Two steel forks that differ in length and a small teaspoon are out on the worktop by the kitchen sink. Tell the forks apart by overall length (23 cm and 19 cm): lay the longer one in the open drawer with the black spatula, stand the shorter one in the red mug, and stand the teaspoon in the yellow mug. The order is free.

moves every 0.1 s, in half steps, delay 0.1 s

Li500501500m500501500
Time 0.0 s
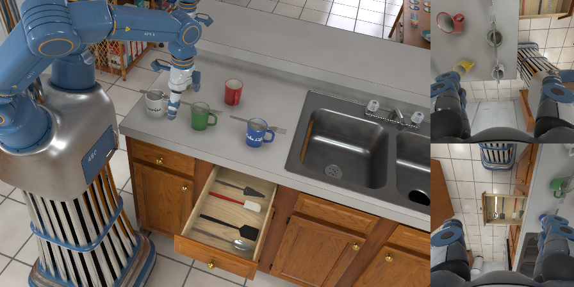C544 R489670468500600500535500594115t500428616i515570617m485570617e426597429 L490669546500600500465500406115t500572616i515429617m485429617e421581554

L499502502t500495500i500506500m500506500
L499504502t500488500i500512500m500512500
L498512504t500488500i500511500m500511500
L499518506t500490499i500511499m500511499
L498526508t500490499i500511499m500511499
L498534510t500489500i500511500m500511500
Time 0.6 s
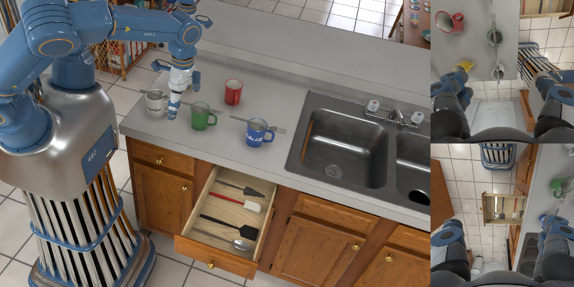C544 R490670468500600500535500594115t500428616i515570617m485570617e426597429 L490672547500600500465500406095t500560616i515443618m485443618e422581554

L497544512t500488500i500512500m500512500
L498550514t500488500i500512500m500512500
L498552514t500488500i500512500m500512500
L498552514t500488500i500512500m500512500
L496554514t500488500i500512500m500512500
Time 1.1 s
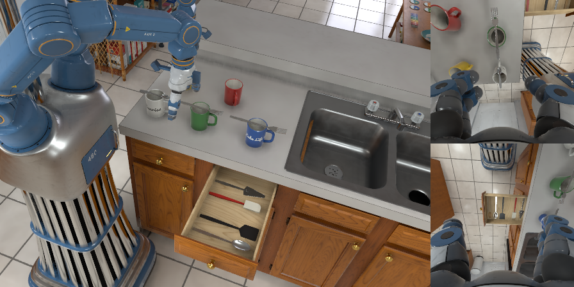C544 R490670468500600500535500594115t500428616i515570617m485570617e426597429 L489684550500600500465500406062t500543616i515459617m485459617e428583554

L497554512t500497500i500502500m500502500
L498554510t500490497i500508498m500508498
L498554510t500495500i500505500m500505500
L498554510t500493498i500505499m500505499
L498554508t500488496i500510497m500510497
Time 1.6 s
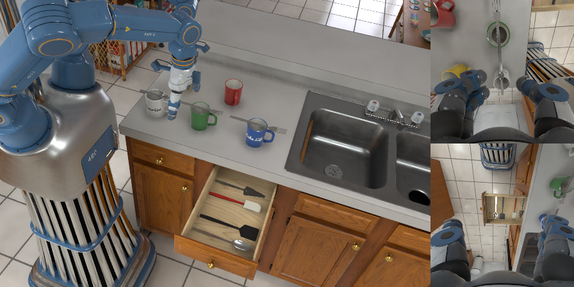C544 R490670468500600500535500594115t500428616i515570617m485570617e426597429 L489700553500600500465500406039t500531615i515470617m485470617e437588555

L498552508t500499500i500501500m500501500
L498552508t500496499i500504499m500504499
L497554505t500506503i500497502m500497502
L497554505t500505502
L499552506i500497501m500497501
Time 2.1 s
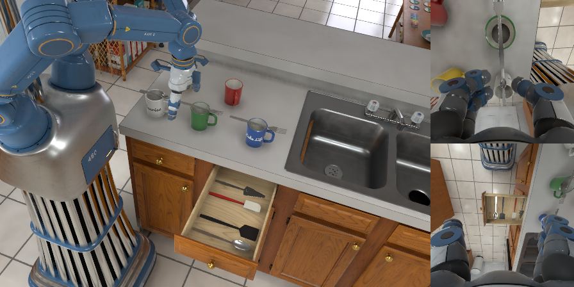C544 R490670468500600500535500594115t500428616i515570617m485570617e426597429 L488715555500600500465500406028t500525614i515475616m485475616e448594555

L500552504
L499548502
L499540502
L499532502
L499526502
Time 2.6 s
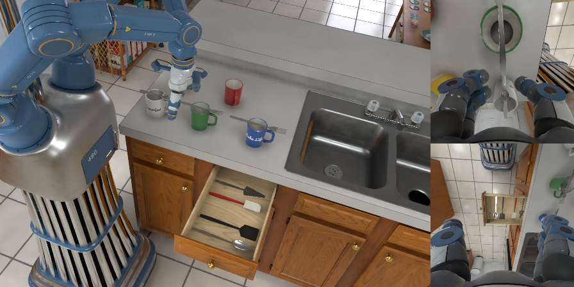C544 R490670468500600500535500594115t500428616i515570617m485570617e426597429 L489729556500600500465500406035t500530616i515472617m485472617e458603555

L500518500
L500510500
L500504500
hold
hold
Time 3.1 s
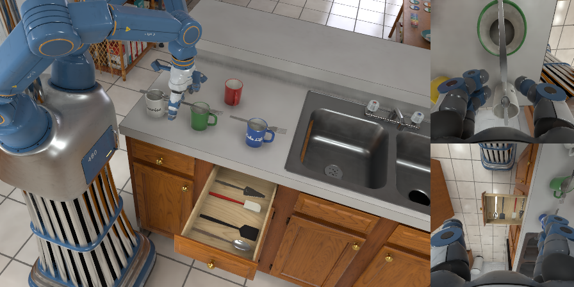C544 R490670468500600500535500594115t500428616i515570617m485570617e426597429 L489733556500600500465500406036t500530616i515472617m485472617e461606555

L498500499
L498504499t500499500
L498510499503500499500t500495498i500503499m500503499
L500518500505500498500t500498500i500502500m500502500
L499522497505500498500t500498499
L499524497505500498500t500493497i500506498m500506498
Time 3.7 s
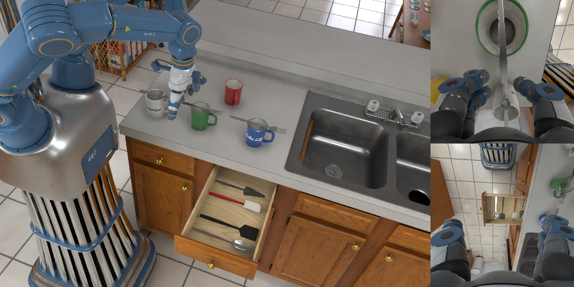C544 R490670468500600500535500594115t500428616i515570617m485570617e426597429 L488736556501600502465502406032t500527615i515473617m485473617e464608553

L498524499505500498500t500500501i500501500m500501500
L498524499505500498500t500496499i500504499m500504499
L498522499505500498500t500502502i500500501m500500501
L498518499505500498500t500499500i500501500m500501500
L500510500t500502501i500499501m500499501
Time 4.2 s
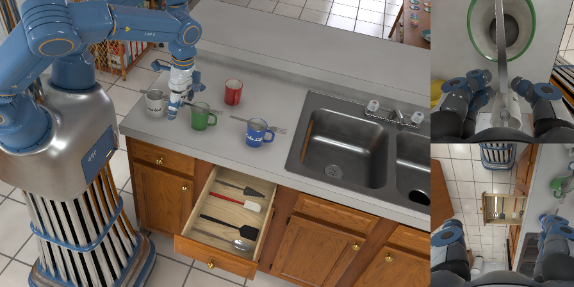C544 R490670468500600500535500594115t500428616i515570617m485570617e426597429 L488742556502600507465507407025t500524615i515476616m485476616e470613546

L500504500501500498500
R497498501
L498500499
hold
hold
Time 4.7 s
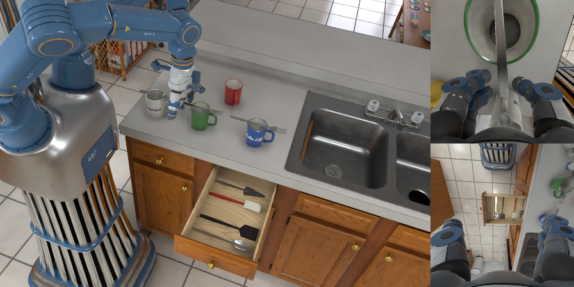C544 R489670468500600500535500594115t500428616i515570617m485570617e426597429 L488744556503600508465509407028t500526616i515476617m485476617e471614544

hold
Lt500496500i500505500m500505500
L500502500
Lt500496500i500505500m500505500
Lt500496500i500505500m500505500
Lt500496500i500505500m500505500
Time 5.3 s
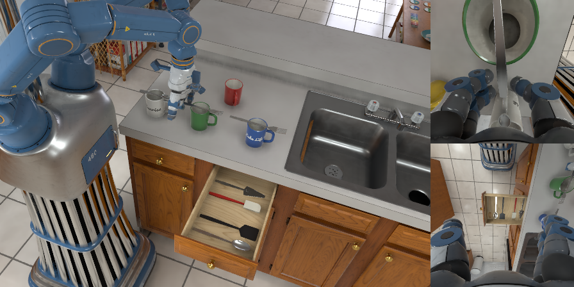C544 R489670468500600500535500594115t500428616i515570617m485570617e426597429 L488744555503600508465509407021t500523616i515479618m485479618e471614543

Lt500496500i500506500m500506500
Lt500495500i500506500m500506500
Lt500495500i500507502m500507502
Lt500501500i500502501m500507502
Lt500497498i500504496m500504497
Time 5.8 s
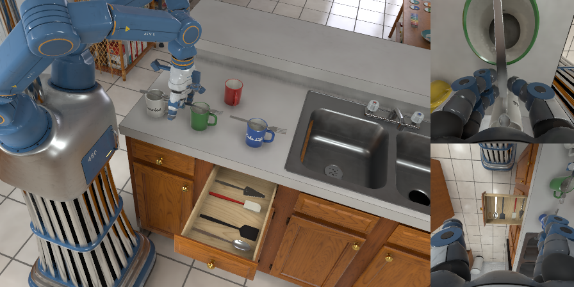C544 R489670468500600500535500594115t500428616i515570617m485570617e426597429 L488744555503600508465509407011t500518616i515484620m485485619e471614543

Lt500494496i500507494m500506493
Lt500491495i500508494m500506493
L497498501
L497494501t500496498
L500488500t500501503i500500505m500499505
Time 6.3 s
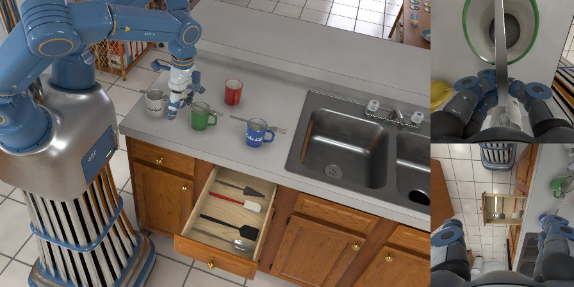C544 R489670468500600500535500594115t500428616i515570617m485570617e426597429 L488744555503600508465509407000t500512612i515492615m485493614e471614543

L500482500t500502504i500500505m500500505
L498476499t500501503i500501503m500501503
L498474499t500498501i500504499
L500476500t500496501m500503499
L500480500t500499499i500501500m500500501
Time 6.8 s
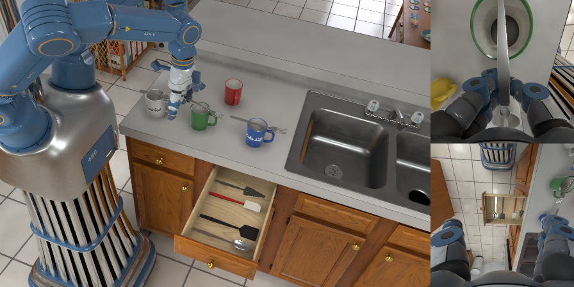C544 R489670468500600500535500594115t500428616i515570617m485570617e426597429 L488739555503600508465509407000t500512616i515492620m485492619e468610544

L500486500t500497498i500502499m500503499
L500492500t500494496i500505498m500506497
Lt500494496i500506497m500506497
Lt500494497i500505497m500506497
Lt500498501i500501500m500501500
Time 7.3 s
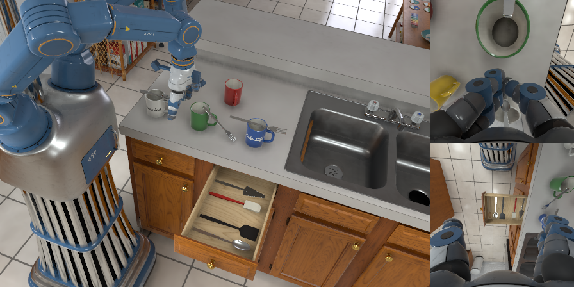C544 R489670468500600500535500594115t500428616i515570617m485570617e426597429 L488736555503600508465509407000t500507614i515495618m485495618e466607544

hold
Lt500494497i500505497m500505497
Lt500499500i500501500m500501500
hold
Lm501500500
Lm501500500
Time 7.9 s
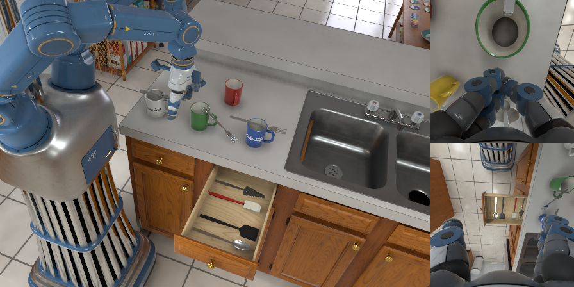C544 R489670468500600500535500594115t500428616i515570617m485570617e426597429 L488736555503600508465509407000t500507615i516494619m484495618e466607544

hold
hold
Lm501500500
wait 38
Lt500502501i499500500m501498501
Lt500511505i499486505m501485505
Lt500535508i499463507m501460507
Lt500551504i500447502m501446502
Lt500549497i500447494m500444494
Lt500536493i500461491m500463492
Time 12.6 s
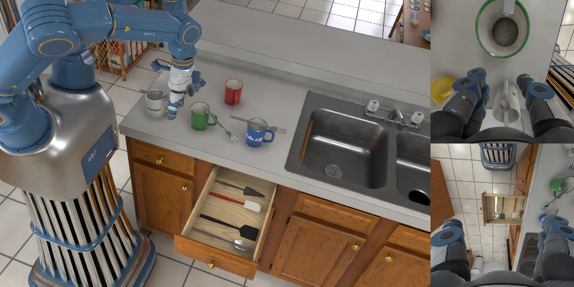C544 R489670468500600500535500594115t500428616i515570617m485570617e426597429 L488736555503600508465509407061t500543624i515459626m485459626e466607544

Lt500521493i500478493
Lt500512495
Lm500492496
L500498500t500499499i500500497m500498496
L500496500t500490500i500507498m500505497
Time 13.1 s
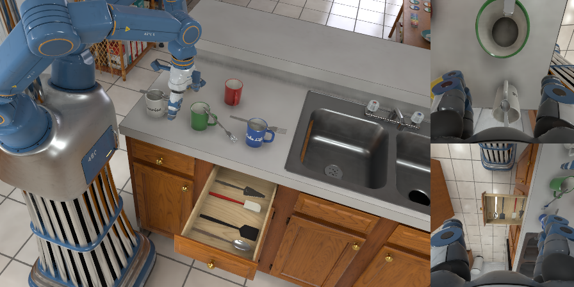C544 R489670468500600500535500594115t500428616i515570617m485570617e426597429 L488736555503600508465509407115t500571616i515432619m485434620e466607544

L500492500t500488500i500509498m500508498
L503486499t500489500i500507498m500507498
L505482498t500490500i500509499m500508499
L508476497t500489499i500510499m500510499
L511472496497500501500t500490499i500511499m500510499
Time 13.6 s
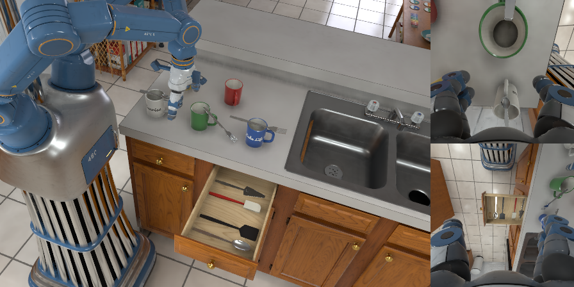C544 R489670468500600500535500594115t500428616i515570617m485570617e426597429 L489732555503600508465509407088t500556616i515445618m485445618e464605545

L516468494t500489497i500512497m500511497
L523462493t500488494i500512494m500512494
L530460488497500501500t500487493i500513493m500513493
L535462487t500489494i500512494m500512494
L539462487t500489497i500512497m500512497
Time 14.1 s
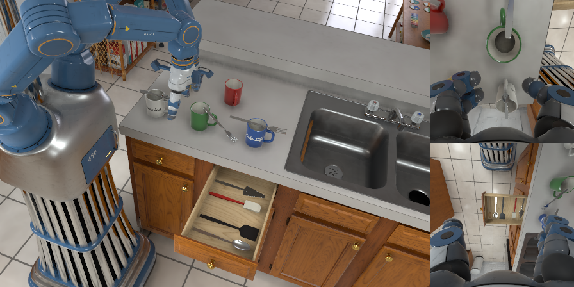C544 R489670468500600500535500594115t500428616i515570617m485570617e426597429 L496723553502600506465506407053t500538610i515463611m485462612e459600547

L543464484t500490499i500511499m500511499
L546466482497500501500t500491499i500511499m500511499
L550468482i500505500m500506500
L555470481t500495500i500505500m500505500
L556472480497500501500t500498499i500501499m500501499
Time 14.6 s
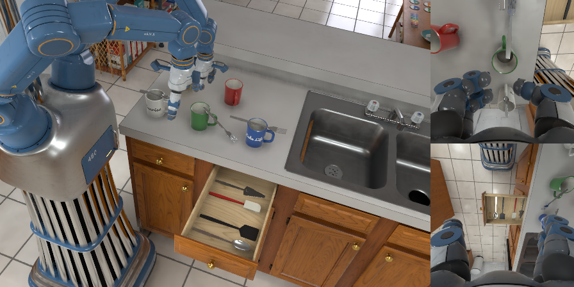C544 R489670468500600500535500594115t500428616i515570617m485570617e426597429 L508713548502600505465505407028t500526608i515476609m485476610e458599546

L559474477t500499500i500501500m500502500
L561478478t500499499i500501499m500501499
L565480475498500499500t500497499i500502499m500503499
L567480474t500499500i499500500m500501500
L569482475497500501500t500499500i500501500m500501500
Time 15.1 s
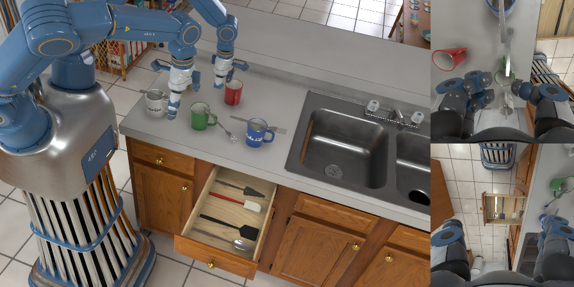C544 R489670468500600500535500594115t500428616i515570617m485570617e426597429 L526707542501600503465503406023t500523607i515478609m485478609e463603542

L570484473t500500501i500500501
L572488474
L572490474498500499500
L569492475
L563492479
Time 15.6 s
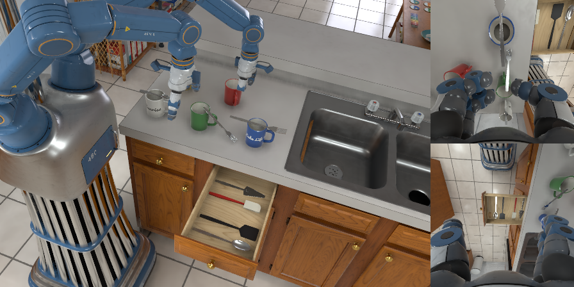C544 R489670468500600500535500594115t500428616i515570617m485570617e426597429 L545703534500600501465501406022t500523608i515478610m485479609e473616537

L553494481498500499500
L543496483
L535498487
L527500490500500500500
L516500494
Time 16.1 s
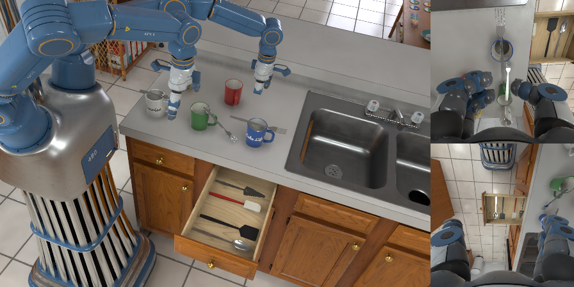C544 R489670468500600500535500594115t500428616i515570617m485570617e426597429 L558702529500600500465500406022t500523608i515478610m485479609e481632532

L508498497
hold
hold
hold
hold
R496500494 L501500498
